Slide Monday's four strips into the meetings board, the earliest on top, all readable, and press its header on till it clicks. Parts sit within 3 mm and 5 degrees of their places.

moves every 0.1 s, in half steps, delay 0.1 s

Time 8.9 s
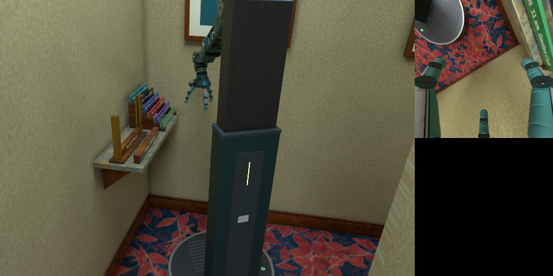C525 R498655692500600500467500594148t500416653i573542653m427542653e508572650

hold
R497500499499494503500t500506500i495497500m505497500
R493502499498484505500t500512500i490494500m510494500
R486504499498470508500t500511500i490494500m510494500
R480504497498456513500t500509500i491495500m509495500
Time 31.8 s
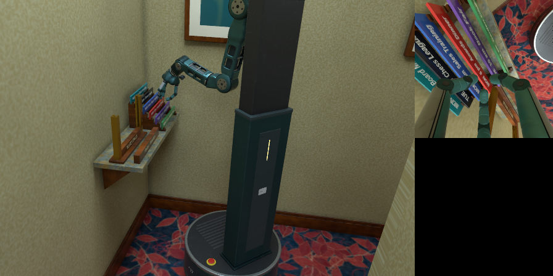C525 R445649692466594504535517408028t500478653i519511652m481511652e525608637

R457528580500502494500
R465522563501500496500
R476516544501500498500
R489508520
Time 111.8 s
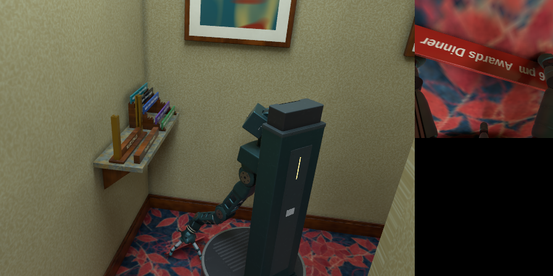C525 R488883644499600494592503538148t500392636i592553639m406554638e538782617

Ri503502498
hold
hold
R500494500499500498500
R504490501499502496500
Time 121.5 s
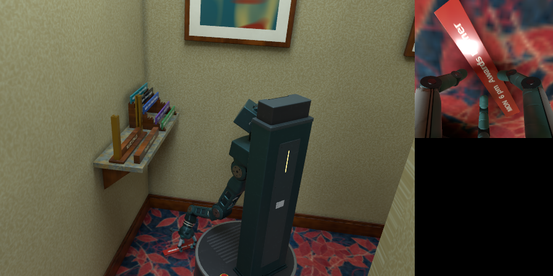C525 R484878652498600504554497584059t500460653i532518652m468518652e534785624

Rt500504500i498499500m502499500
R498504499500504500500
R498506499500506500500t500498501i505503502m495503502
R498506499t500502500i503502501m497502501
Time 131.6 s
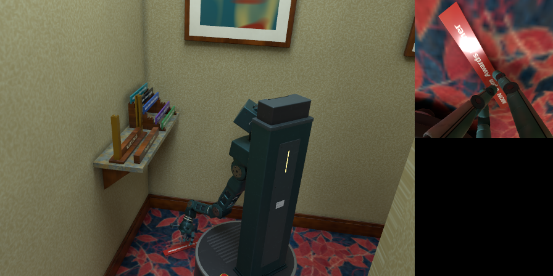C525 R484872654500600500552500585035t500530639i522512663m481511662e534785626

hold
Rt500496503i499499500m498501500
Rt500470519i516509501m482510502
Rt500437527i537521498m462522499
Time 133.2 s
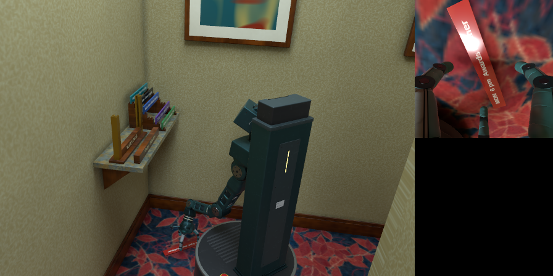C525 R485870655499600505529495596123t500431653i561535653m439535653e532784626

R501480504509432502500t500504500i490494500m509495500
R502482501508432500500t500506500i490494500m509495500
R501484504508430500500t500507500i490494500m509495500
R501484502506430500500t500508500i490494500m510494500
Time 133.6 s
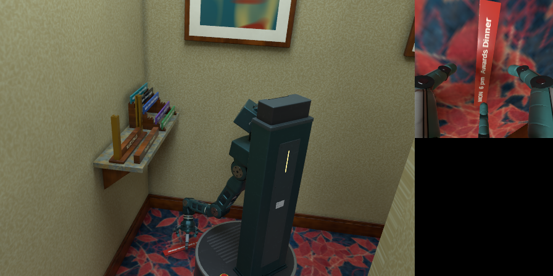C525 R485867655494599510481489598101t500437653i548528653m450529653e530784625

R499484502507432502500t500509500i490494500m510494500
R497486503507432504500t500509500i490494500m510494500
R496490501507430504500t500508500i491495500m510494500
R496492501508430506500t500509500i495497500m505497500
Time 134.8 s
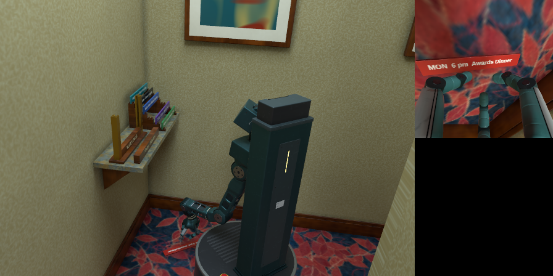C525 R482862657468595501406468489052t500464653i529517652m471517652e537788616

R502504499513432503500m498501500
R502504499515432500500
R503508497514432498500
R505508497514432498500
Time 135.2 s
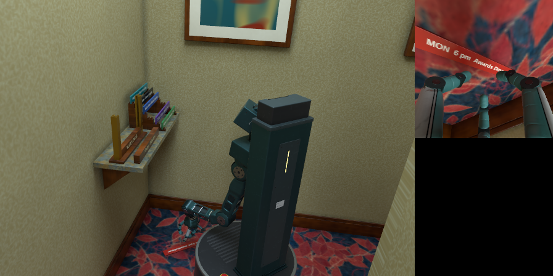C525 R483863656468595494423471444056t500464652i531518652m469518652e540789613

R505510497515432496500
R505512497515432494500
R505514495514432492500
R505514495516432490500
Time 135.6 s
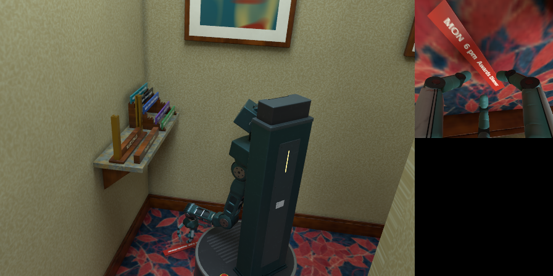C525 R484865655476597489458480411056t500464652i531518652m469518652e544790610

R504518491516434490500
R502520491516434490500
R500522492513434488500
R498522492513436488500
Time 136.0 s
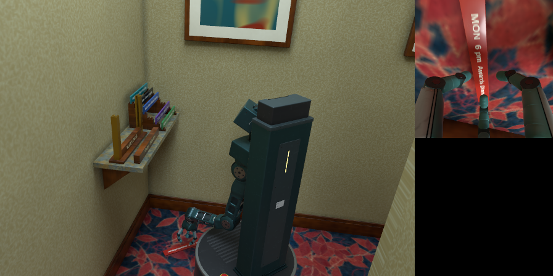C525 R485869654489599492503492400056t500464652i531518652m469518652e545790608

R496522493514444490500
R497518495513454493500
R497514495509464494500
R499510496505474497500
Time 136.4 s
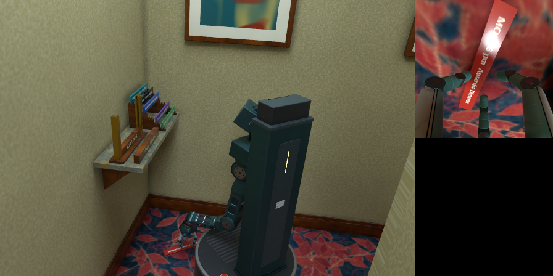C525 R484873653498600498540499408056t500464652i531518652m469518652e545790608

R499506498504486499500
hold
hold
R500500500500500500500
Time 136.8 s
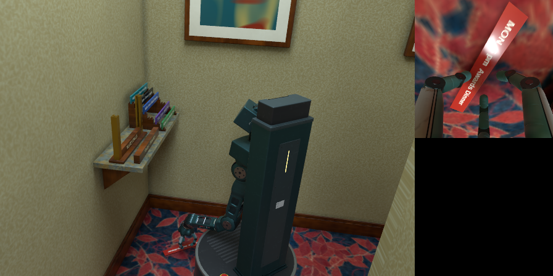C525 R484875653500600500548501412056t500464652i531518652m469518652e546790608

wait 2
R498506499
R498514499498500499500
R498518499
R498518501
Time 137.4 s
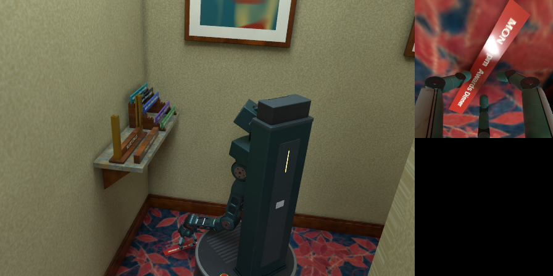C525 R484877652500600499548499412056t500464652i531518652m469518652e544790609

R500514500
R500510500
hold
hold
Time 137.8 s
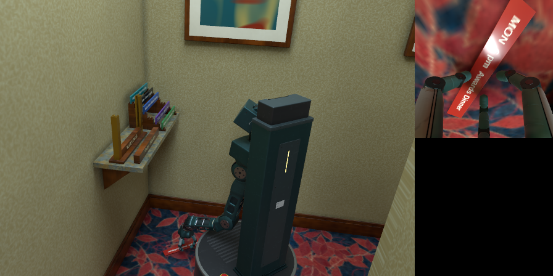C525 R484879652500600499548499412056t500464652i531518652m469518652e543790609

hold
R500504500502502499500
R500508500
R500508500
R500508500
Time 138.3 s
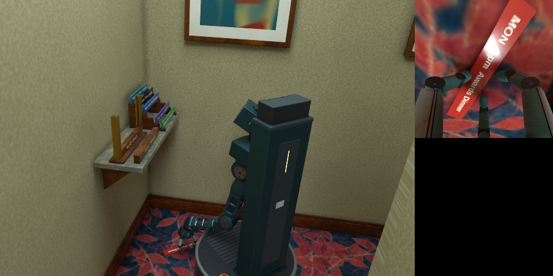C525 R484880652501600500547500412056t500464652i531518652m469518652e542790610

hold
hold
R502502499500500500500t500499501
hold
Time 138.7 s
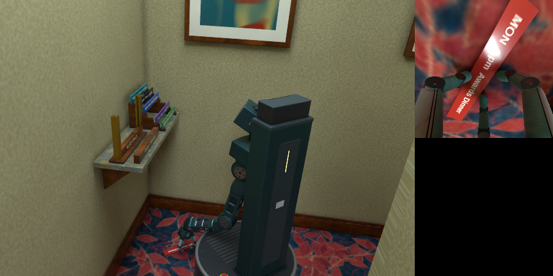C525 R483881652500600501547500412055t500465652i531518652m469518652e542790610

Rt500498501
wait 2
R500504500
R501504502
R501502502t500497501
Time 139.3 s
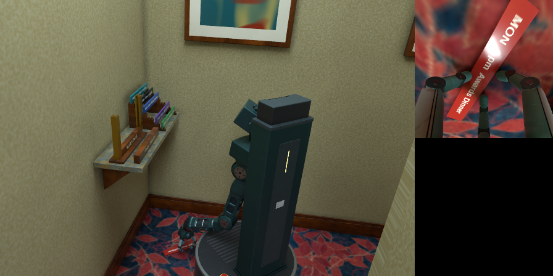C525 R483881653500600501547501412055t500465652i531518652m469518652e542790610

R501502502
hold
hold
Rt500501499
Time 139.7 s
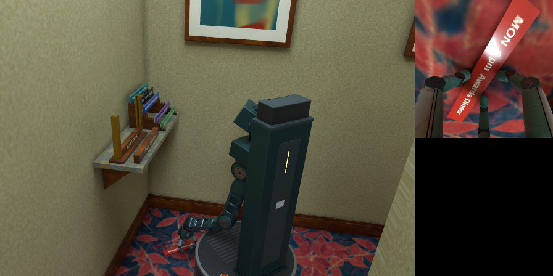C525 R483881653500600500547500412057t500462652i531518652m469518652e541789610

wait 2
Rt500501500
R500498500i501501500m499500500
R499492498
R501486496t500498500i503502500m497502500
R505484488t500495500i505503500m496503500
R508486483i504502500
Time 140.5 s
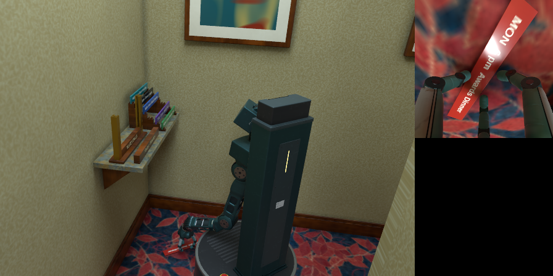C525 R484879652500600500547500412060t500462653i533519652m467519652e543790609

R509494485
R506502492
hold
hold
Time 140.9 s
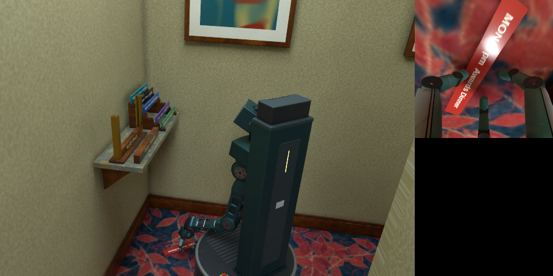C525 R485878650500600500547500412067t500458653i536521652m464521652e546790607

hold
R498504501
R496508501
hold
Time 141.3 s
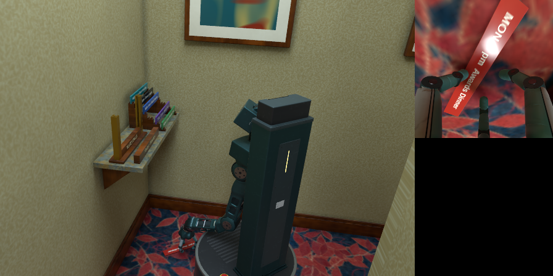C525 R485879650500600500547500412067t500458653i536521652m464521652e545790608

R498502501500498500500
hold
hold
R501490502
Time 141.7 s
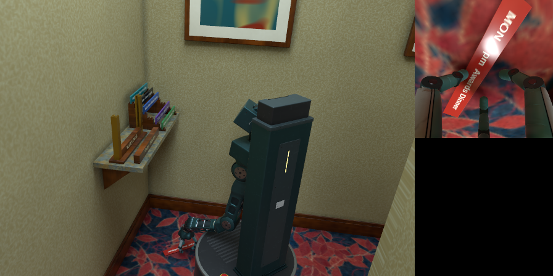C525 R485879650500600500548500412067t500458653i536521652m464521652e545790608

R499480502
R501482502
hold
hold
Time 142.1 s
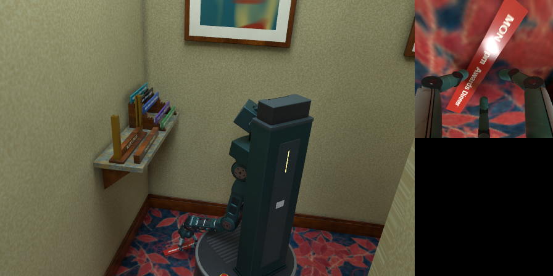C525 R485876650500600500548500412067t500458653i536521652m464521652e546790607

hold
B496500500
B485500500
B473500499
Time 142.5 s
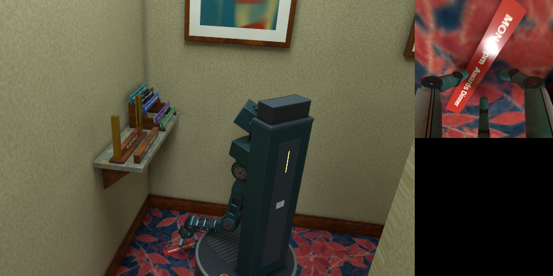C525 R486877649500600500548500412067t500458653i536521652m464521652e547790606

B471500499
B481500499
hold
hold
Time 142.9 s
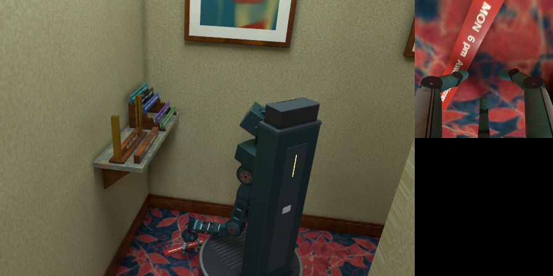C525 R490876642500600500548500412067t500458653i536521652m464521652e552790599

hold
hold
hold
R488504518
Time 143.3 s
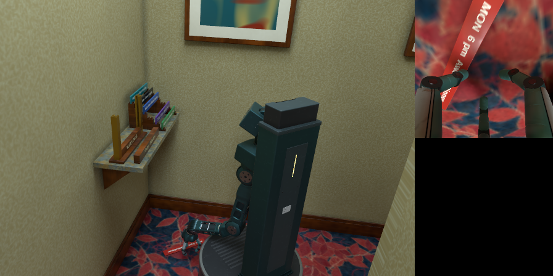C525 R490876642500600500548500412067t500458653i536521652m464521652e551790599

R476506533
R471506539
R475504531
R485502521
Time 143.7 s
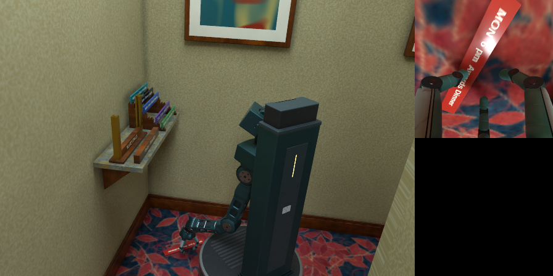C525 R485878649500600500548500412067t500458653i536521652m464521652e544789604

hold
hold
hold
R499504504498500501500
R496510509
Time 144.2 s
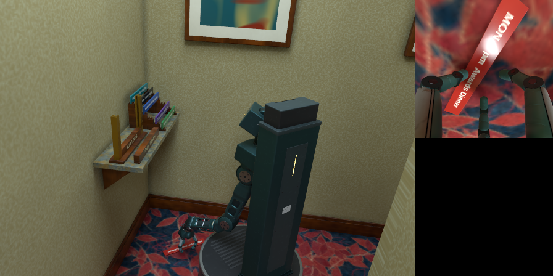C525 R485878650500600500548500412067t500458653i536521652m464521652e542788605

R496510507
R497510503
R500508500
R500508500
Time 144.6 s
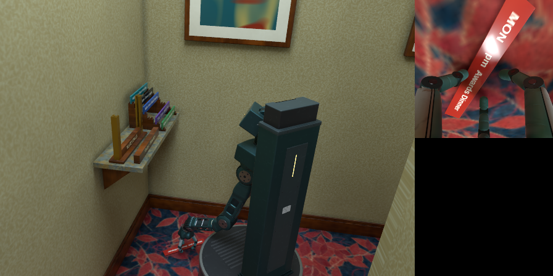C525 R484880651500600499548499412067t500458653i536521652m464521652e540787607

R502508499
R502508499
R502508499
R501508502500500500500
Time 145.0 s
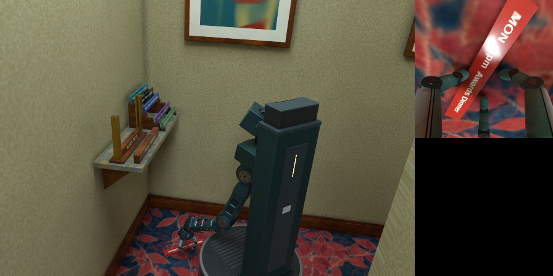C525 R484881651500600500548500412067t500459652i536521652m464521652e540787607

R501506502
R501504502
hold
Rt500501500
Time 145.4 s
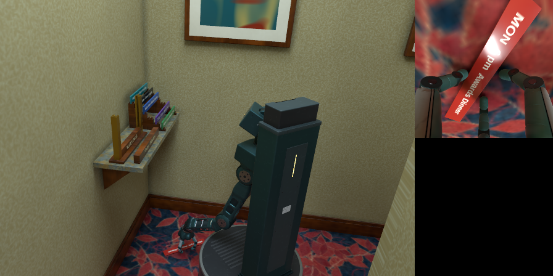C525 R484882652500600500548500412068t500457653i536521652m464521652e539787608

Rt500501500
hold
Rt500501500
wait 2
R500494500
R499486498
R502484493
R505488488
